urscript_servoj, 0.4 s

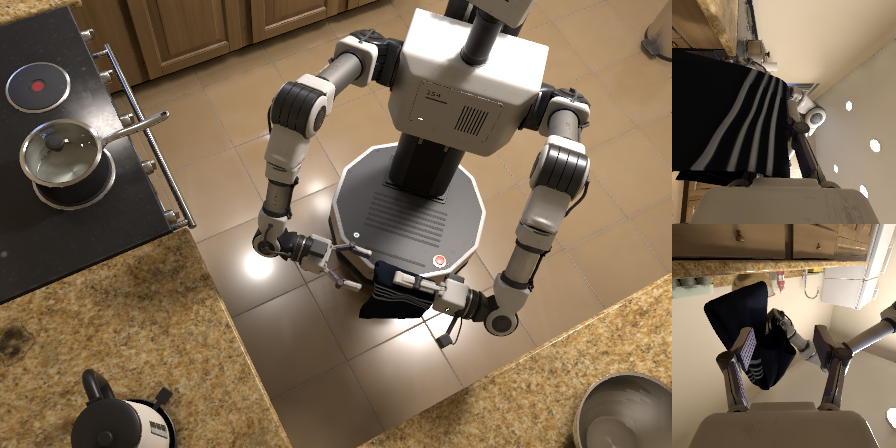R joints 123 10 94 -103 85 29, 578 -101 970, 0 100 -9, -100 0 0, 71. L joints 129 -7 86 100 -93 -47, 620 -21 1090, 0 -100 9, 0 9 100, 3. Torso joints 561. Camera 1111 -108 2317, -42 -6 -91, -29 95 8
servoj([2.1541, 0.1819, 1.6472, -1.7945, 1.4800, 0.5031]) # right
rq_move(68) # right
servoj([2.2467, -0.1208, 1.4987, 1.7517, -1.6266, -0.8232]) # left
rq_move(247) # left
set_torso([0.561])

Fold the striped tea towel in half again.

servoj([2.1475, 0.1067, 1.6549, -1.7179, 1.4850, 0.4887]) # right
rq_move(52) # right
rq_move(255) # left
